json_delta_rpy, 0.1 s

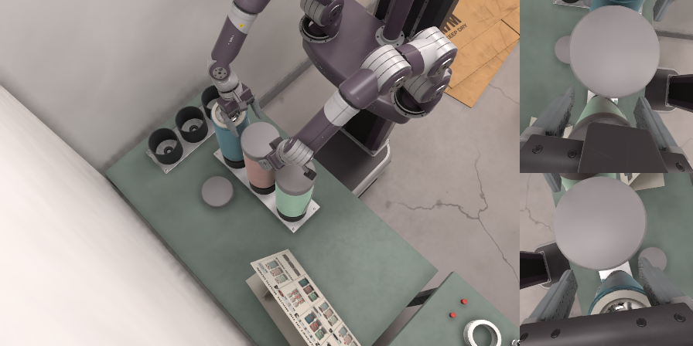R 449 -129 389, 4 42 -91, 100 -10 0, 84. L 465 9 392, -4 -42 -91, -100 9 0, 84. Base. Camera 810 362 1574, -22 -27 -94, -71 70 -4

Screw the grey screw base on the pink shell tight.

{"right": {"position": {"x": 0.0, "y": 0.1, "z": 4.0}}, "left": {"position": {"x": 0.0, "y": 0.1, "z": 4.5}}}
